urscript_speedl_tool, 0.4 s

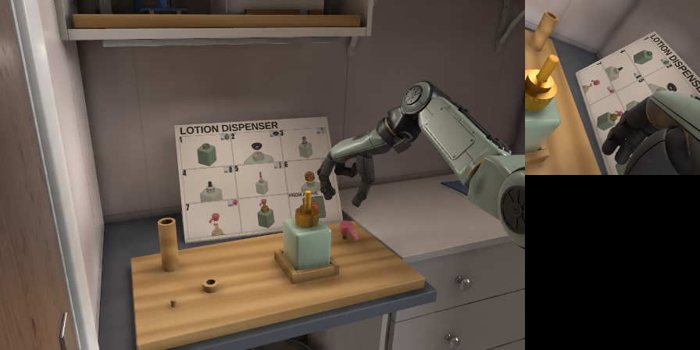R 180 351 847, -7 99 12, -86 -12 49, 43, tips 20 25 149, 31 87 150, 8 87 150, -13 48 79. Base. Camera 497, 0 34 94, 100 1 0

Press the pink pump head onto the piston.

speedl(in_tool([-0.043, -0.027, 0.139, -0.07, 0.00, -0.42]), a=5)
rq_move(160)
set_thumb([0.000, 0.000, 0.000])
set_index([0.000, 0.000, 0.000])
set_middle([0.000, 0.000, 0.000])
set_ring([0.000, 0.000, 0.000])
set_base([0.000, 0.000, 0.000])
